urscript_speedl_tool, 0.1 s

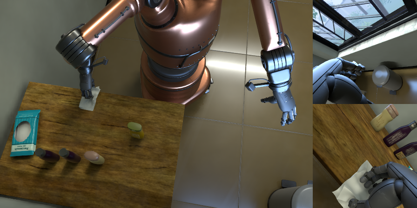R -321 1118 497, 0 100 -1, -12 -1 -99, 34, tips 13 17 104, 18 64 105, 3 63 105, -11 59 102. L 374 838 292, 0 100 0, -58 0 81, 81, tips 13 10 103, 18 -89 104, 3 -89 105, -11 -90 102. Camera 1131, -2 93 36, 100 2 0

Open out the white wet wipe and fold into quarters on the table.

speedl(in_tool([-0.002, -0.010, -0.030, 0.00, 0.00, 0.00]), a=5) # right
rq_move(152) # right
set_thumb([-0.001, 0.013, 0.000]) # right
set_index([0.000, 0.000, 0.000]) # right
set_middle([0.001, -0.015, -0.001]) # right
set_ring([0.000, 0.000, 0.000]) # right
speedl(in_tool([0.000, 0.000, 0.000, 0.00, 0.00, 0.00]), a=5) # left
rq_move(0) # left
set_thumb([0.000, 0.000, 0.000]) # left
set_index([0.000, 0.000, 0.000]) # left
set_middle([0.000, 0.000, 0.000]) # left
set_ring([0.000, 0.000, 0.000]) # left
